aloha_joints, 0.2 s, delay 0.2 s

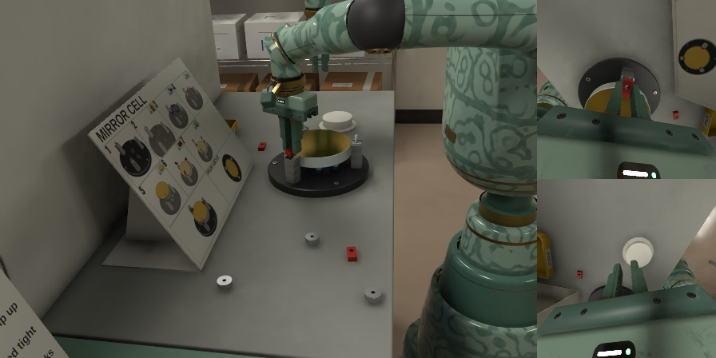R joints 88 73 -82 123 -128 112 88, 382 -332 160, 0 0 -100, -97 -26 0, 16. L joints 104 7 -113 80 126 -83 139, 489 7 102, 0 0 -100, 71 -70 0, 15. Torso joints 370. Base. Camera 553 1042 587, -1 -88 -48, -100 5 -8
[1.808, 0.121, -1.970, 1.399, 2.200, -1.450, 2.420, 0.14, 1.539, 1.274, -1.432, 2.142, -2.234, 1.961, 1.531, 0.15, 0.370, 0.000, 0.000, 0.000]

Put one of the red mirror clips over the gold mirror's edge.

[1.794, 0.121, -1.976, 1.402, 2.181, -1.434, 2.422, 0.00, 1.539, 1.274, -1.432, 2.142, -2.234, 1.961, 1.531, 0.15, 0.370, 0.000, 0.000, 0.000]
